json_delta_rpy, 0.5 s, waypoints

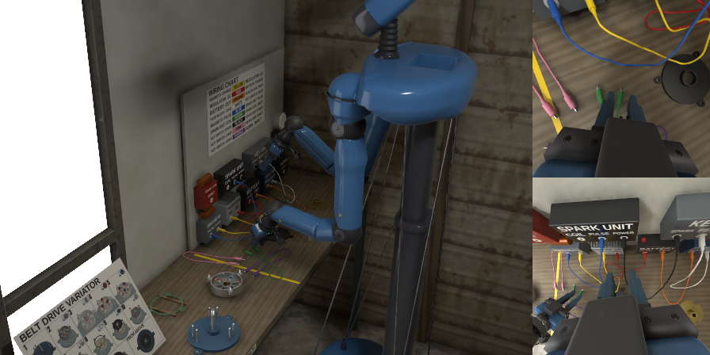R 539 -140 270, 53 9 -84, 17 -99 0, 26. L 458 82 40, 43 -26 -87, -53 -85 0, 26. Base. Camera -463 1941 1256, 39 -82 -41, -90 -43 1

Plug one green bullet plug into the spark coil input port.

{"right": {"position": {"x": -0.1, "y": -0.1, "z": -0.3}}, "left": {"position": {"x": 2.5, "y": 0.0, "z": -23.4}, "rotation": {"roll": 0.0, "pitch": 0.0, "yaw": -0.5}}}
